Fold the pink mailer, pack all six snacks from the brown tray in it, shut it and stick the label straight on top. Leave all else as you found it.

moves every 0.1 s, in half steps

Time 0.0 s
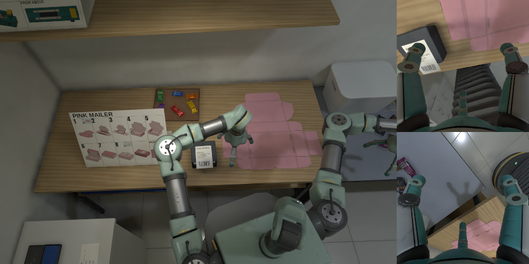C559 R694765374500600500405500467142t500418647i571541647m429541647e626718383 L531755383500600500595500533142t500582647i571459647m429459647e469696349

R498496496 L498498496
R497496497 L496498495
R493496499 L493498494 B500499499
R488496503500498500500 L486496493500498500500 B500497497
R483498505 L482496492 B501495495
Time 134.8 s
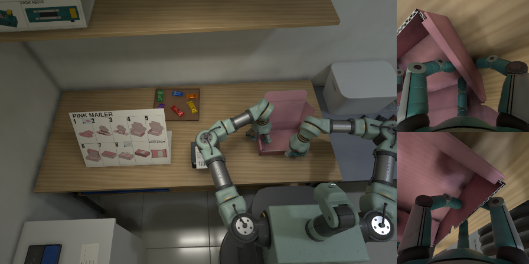C559 R603791391489599495505496400000t500490628i506505632m496505633e678725378 L569789413508600495400508497035t500535636i518489633m483489633e502739380

L487498509488502549500t500491495i492506495m508506495
L485500509488502549500t500483490i487509489m513509489
L485502509490502545500t500483490i485510487m514510488
Lt500487494i486509490m512509491
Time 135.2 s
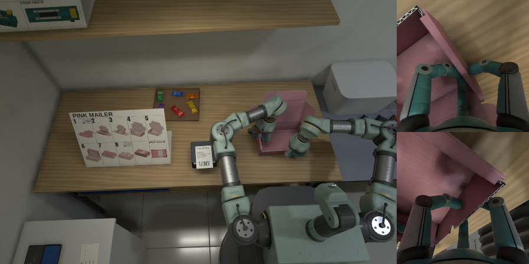C559 R603791391489599495505496400000t500490628i506505632m496505633e677725378 L566789414482598489402481499008t500519627i508494626m494494626e516729383

L492500505497500516500i490508494m509508495
Lt500493499i488508494
Lt500492498i487509493m510508494
Lt500491496i486509491m511509492
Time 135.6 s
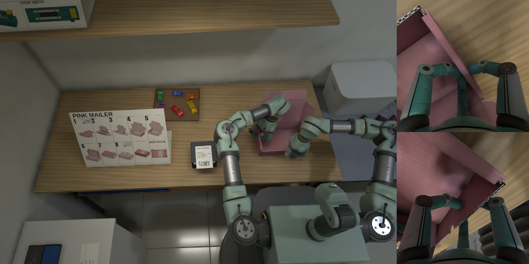C559 R603791391489599495505496400000t500490628i506505632m496505633e677725378 L566788414477597488403477499007t500518630i508494629m495494628e520727383

Lt500490495i485510490m512510491
Lt500489494
Lm513510490
L490506503i484510489
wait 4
L492512501t500488493i483511487m514511488
L494516499t500487492i483512486m515512487
L496520500
L496522500
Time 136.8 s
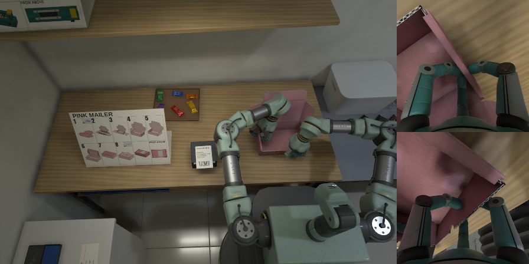C559 R603791391489599495505496400000t500490628i506505632m496505633e677725378 L567788414478597488403477499006t500518632i507495630m496495630e520727383

hold
hold
L494520499
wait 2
R502514496t500508496i486491488m514491488
R502504496t500499500i499500500m501500500
R502496496t500498500i501501500m499501500
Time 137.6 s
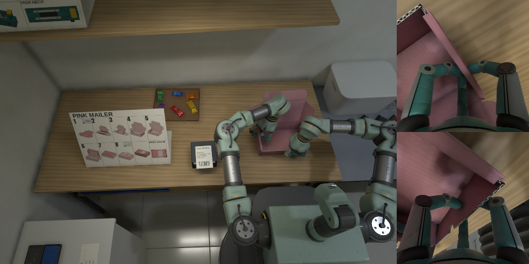C559 R603791391489599495505495400002t500489628i506505633m495505634e677725378 L567788414478597488403477499006t500518631i507495630m496496630e521727384

R500482498t500497500i502501500m498501500
R498434498t500496500i503502499m498502499
R494390499500502502500t500492501i509505499m491505499
R482370500501512508500t500491503i511505500m488506499
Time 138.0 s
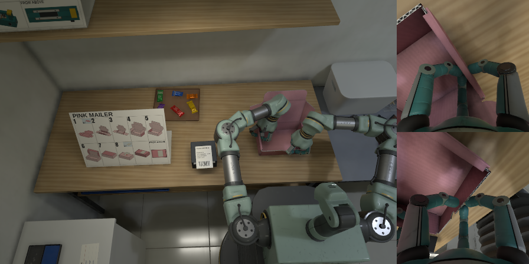C559 R603780391489599495504495400015t500482629i512508632m489508633e678720378 L567788414478597488403477499006t500518631i507496630m496496630e521727383

R466380501502524518500t500495503i510504500m488505499
R444414501503538532500t500499503i505502500m494502500
R426444502502550542500t500500502
R414476501504558550500m500499500
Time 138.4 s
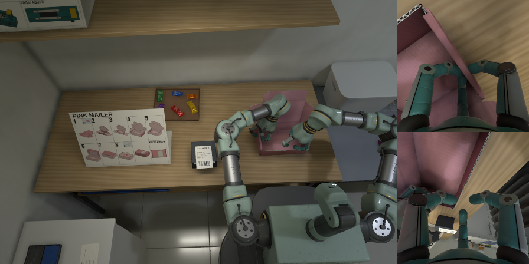C559 R594766391471596501482496402028t500479633i519511632m481511632e679716376 L567788414478597488403477499005t500518631i507496630m496496630e521727383

R408496498506564553500
R404508496505564555500
R400510494505564555500
R400510494505564555500
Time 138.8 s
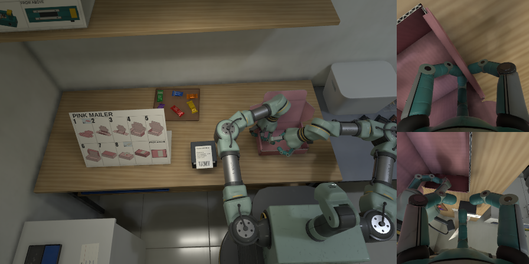C559 R578767392447582520450489414028t500479633i519511632m481511632e678728378 L567788414478597488403477499005t500518631i507496630m496496630e521727383

R402512494503562554500
R410520494504554549500
R424528496503544540500
R450524498502530526500
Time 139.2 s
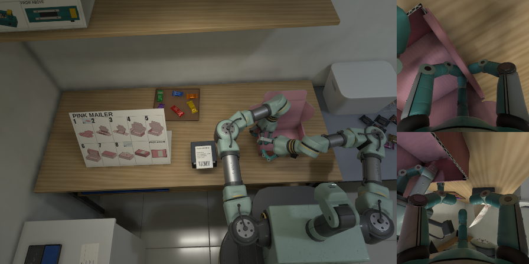C559 R563770391436566539432474432028t500479633i519511632m481511632e669742382 L567788414478597488403477499006t500518631i507496630m496496630e521727384

R474514498
hold
hold
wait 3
R496500502
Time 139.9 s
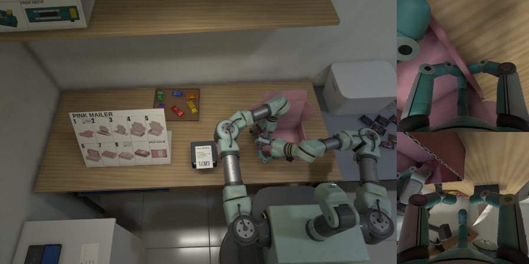C559 R561771391435564542430472435028t500479633i519511632m481511632e666746383 L567788414478597488403477499006t500518631i507496630m496496630e521727384

R494500503
hold
hold
hold
R500514504
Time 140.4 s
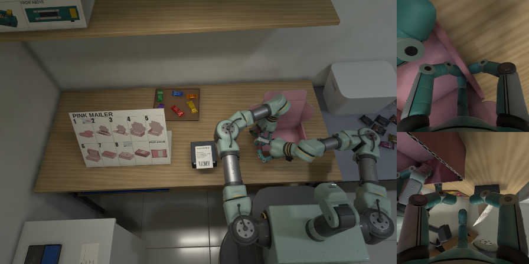C559 R561771392436564542430472435028t500479633i519511632m481511632e665746383 L567788414478597488403477499005t500518631i507496630m496496630e521727383

R499528506502500500500 Lt500489494i486508491m511508491
R499536506 Lt500491496i489507494m508507494
R500532502 Lt500493497i491505496m506505496
R500526502 Lt500494498i492505497m505505497
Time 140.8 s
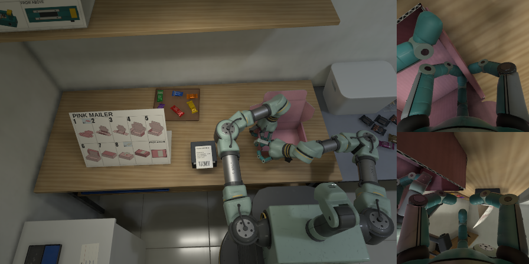C559 R561776393435563543430472434028t500479633i519511632m481511632e666751382 L567788414477597488403477499006t500519631i507495630m496496630e521727384

R498522500 Lt500495499i494504498m504504498
R498520500e504512496 Lt500496499m503504498
R500524496t500498501 Li496504498
R500528496 Li496503498m502503498
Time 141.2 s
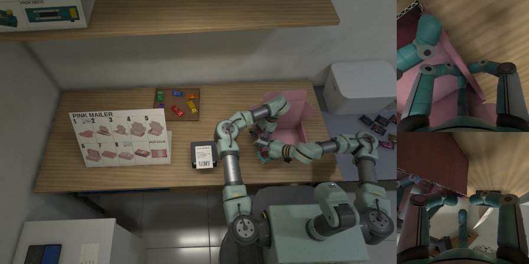C559 R561778394435562544430473434026t500481630i519511632m481511632e667752381 L567789414477597488403477499006t500519632i507495631m495495631e520727384

R501530494t500496503 Lt500496499m502503499
R501530492t500495505 Lt500497499
Rt500493506 Li497503499
Rt500492507 Lm502503499
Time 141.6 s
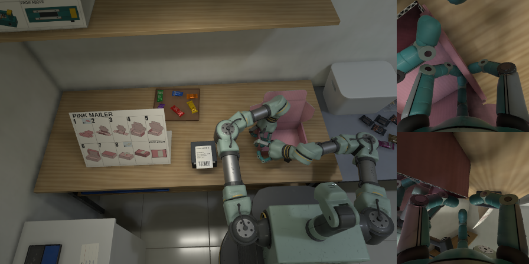C559 R561779394435562544430474433025t500483628i519511632m481511632e667752381 L567790414477597488403477499007t500519632i507495632m495495631e520728384

Rt500491508
Rt500490508
Rt500489509
Rt500488509
Rt500487510
R499518494t500486510 L494504499i498503499m501503499
R498500496t500486510 L494498501t500498500i503500500m496500500
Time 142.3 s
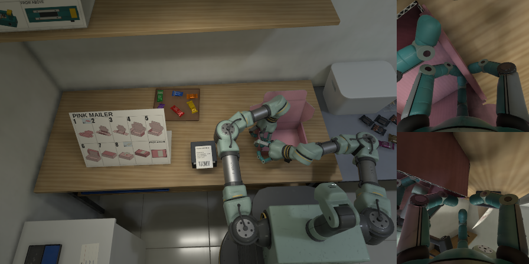C559 R561778393435562544430475433026t500482630i519511632m481511632e667752381 L567790414477597488403477499007t500519632i507495632m495495631e520728384

R497480490t500485510 L492496499t500499500i507497500m491497501
R498462478 L490496495i509497501m490497502
R525446470489506493500t500489505e503442506 L491492489i508497501m490497502
R574434474474518480500t500497500e530400499 L496486480i507499501m493498501
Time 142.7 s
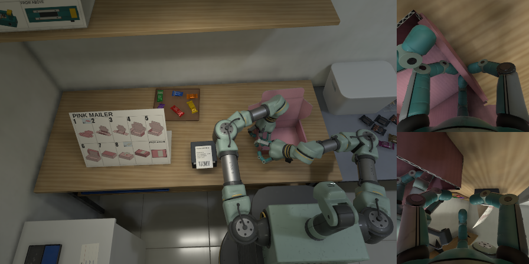C559 R562774391437565542429473435035t500468640i519511632m481511632e666748382 L565790414477597488403477499018t500518632i514491632m486492633e519727383

R622430480461530467500t500508494 L498460476507500493500e472492496
R646432484451538458500t500511493 L500422478515500483500m500500499
R656444479453536460500 L488396471522500478500i499500500m501500500
R659452475461528467500 L471382457520500480500i498500500m502500500
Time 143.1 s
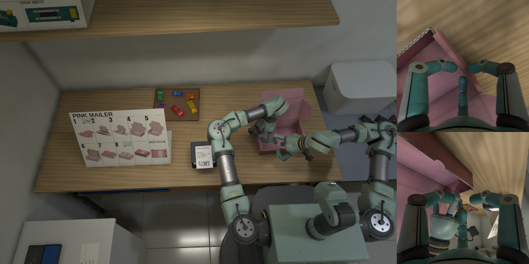C559 R584764388459584535413476456029t500477633i519511632m481511632e675728380 L565780411484599494401484498022t500518632i518490633m483491633e512724382

R663466470468522475500 L453392436513500483500
R665478468474518478500 L438410421505498488500
R669484466478518480500 L427428412501500492500
R669486468478516480500e617480399 L415446409499500494500
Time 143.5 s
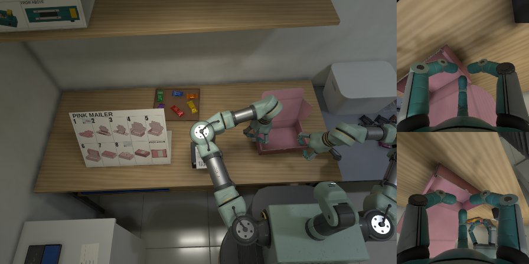C559 R612760383474594524406482470029t500478633i519511632m481511632e695722368 L556764399492600501400493497020t500518632i516490633m484491633e496716375

R669488466478516480500 L405462408499500494500
R669490466478516480500 L399474409499500494500
R670492464478516480500 L395482411499500494500
R669492466478516480500 L395486411
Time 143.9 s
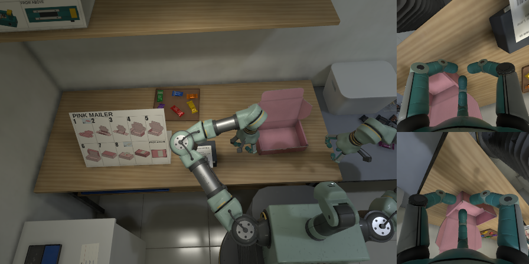C559 R641758378486598514402489481029t500478633i519511632m481511632e713720349 L540758385496600501400496497020t500518632i516490633m484491633e477716365

R667492466478518480500 L395488411498500496500
R666492464478518480500 L397490411499500494500
R635492467481514484500 L414492427
R584494477 L446496453
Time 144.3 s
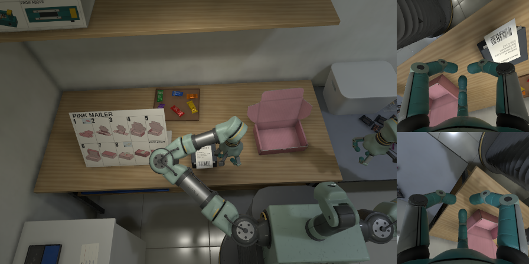C559 R668757372497600503400497491029t500478633i519511632m481511632e723721331 L524757370500600501400500497020t500518632i516490633m484491633e460718348

R537496489495504494500
hold
hold
L500498498
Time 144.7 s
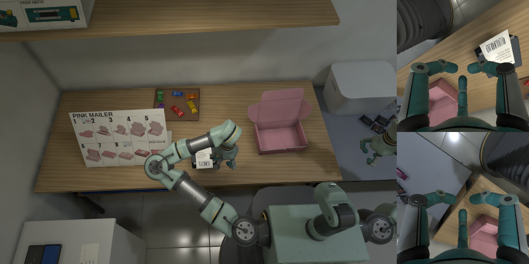C559 R673757371500600500400500493029t500478633i519511632m481511632e724721328 L521757368500600500400500497020t500518632i516490633m484491633e458719345

hold
hold
R500496496 L498498496
R500496496 L498496496
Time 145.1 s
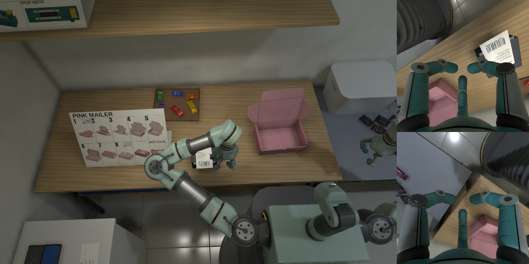C559 R673757371500600500400500493029t500478633i519511632m481511632e724721328 L521757368500600500400500497020t500518632i516490633m484491633e458718345

hold
L498496496
L498498496
hold
hold
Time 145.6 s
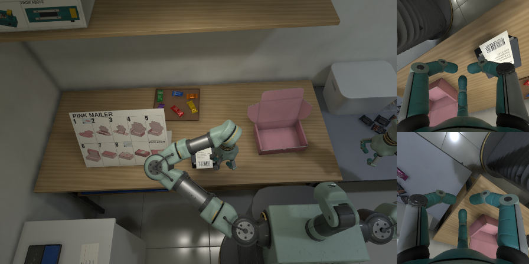C559 R673757371500600500400500493029t500478633i519511632m481511632e724721328 L521756367500600500400500497020t500518632i516490633m484491633e458718345

R500498498
Rt500496504i504502504m496502504
Rt500482512i518510514m482511514
Rt500459516i537521516m463522516
Rt500453510i544526509m456526509
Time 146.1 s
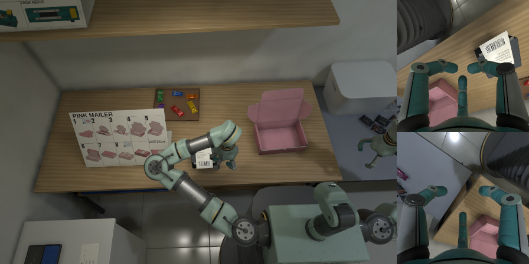C559 R673757371500600500400500493088t500449649i545526649m455526649e724721328 L521756368500600500400500497020t500518632i516490633m484491633e458718345

Rt500463502i531518501m469518501
Rt500478497i518511497m482510497
hold
Ri504502499m496502499
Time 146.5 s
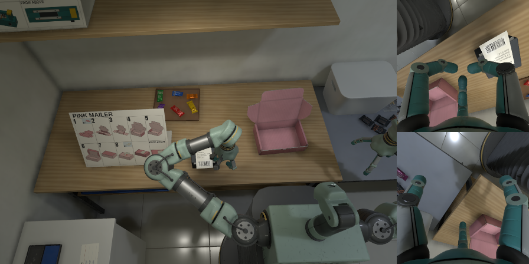C559 R673757371500600500400500493142t500419647i570541647m430540647e724721328 L520756368500600500400500497020t500518632i516490633m484491633e458718345

hold
E511500
E535500
E567500
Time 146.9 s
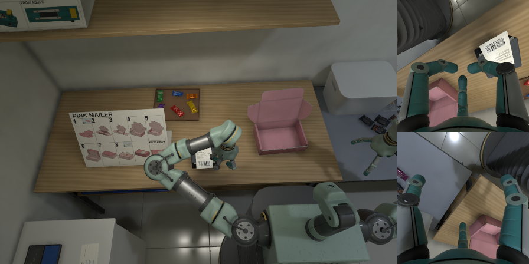C559 R673757371500600500400500493142t500418647i571541647m429541647e724721328 L521756368500600500400500497020t500518632i516490633m484491633e458718345

E600499
E627499
E646498
E655498
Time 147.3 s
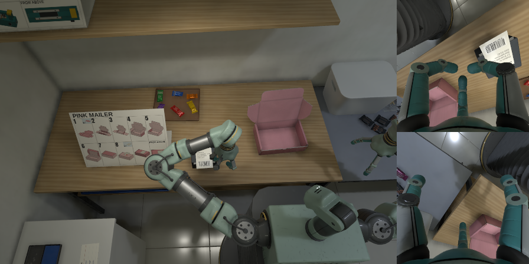C559 R673757371500600500400500493142t500418647i571541647m429541647e724721328 L520756368500600500400500497020t500518632i516490633m484491633e458718345

E652498
E638499
E614499
E582499
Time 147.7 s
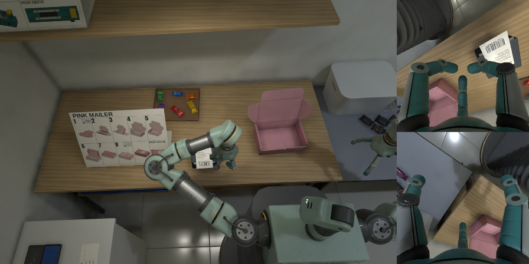C559 R673757371500600500400500493142t500418647i571541647m429541647e724721328 L520756368500600500400500497020t500518632i516490633m484491633e458718345

E548500
hold
hold
hold
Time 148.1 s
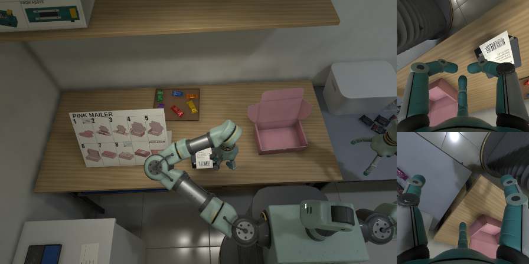C559 R673757371500600500400500493142t500418647i571541647m429541647e724721328 L520756368500600500400500497020t500518632i516490633m484491633e458718345

hold
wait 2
B500502501
B501509508
B503522520
